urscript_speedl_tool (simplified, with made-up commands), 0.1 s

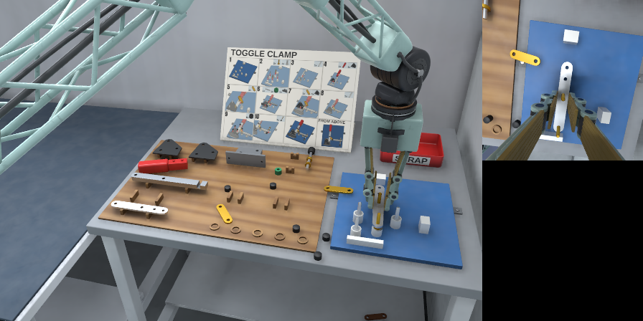R 293 686 834, 0 100 0, 96 0 -28, 24. Base. Camera 744, -3 55 83, 100 6 0

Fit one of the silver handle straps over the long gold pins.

speedl(in_tool([0.000, 0.001, 0.023, 0.00, 0.00, 0.00]), a=5)
rq_move(255)
set_base([0.000, 0.000, 0.00])
